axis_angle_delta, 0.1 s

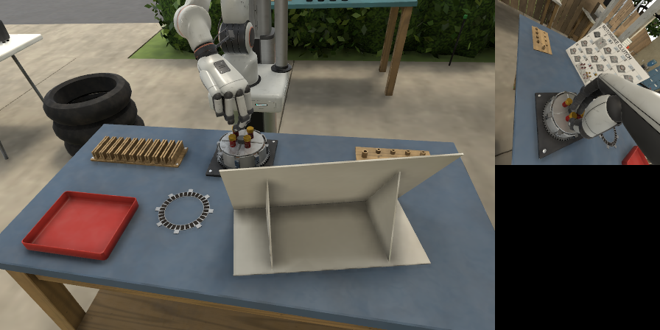R 502 85 118, 5 -1 -100, 64 77 2, 19, tips 21 46 176, 34 87 178, 9 87 178, -14 57 94, -30 55 85. Base. Camera 1304 316 636, -75 -19 -64, -19 98 -7

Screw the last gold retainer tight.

position: 0.0 -0.1 -0.1; rotation: 0.01 0.04 1.00 19.0; gripper: 1.9; thumb: 0.0 0.1 0.0; index: 0.0 -0.1 0.0; middle: 0.0 -0.1 0.0; ring: 0.0 0.1 -0.1; little: 0.1 0.0 -0.1
base: 0.0 0.0 0.0
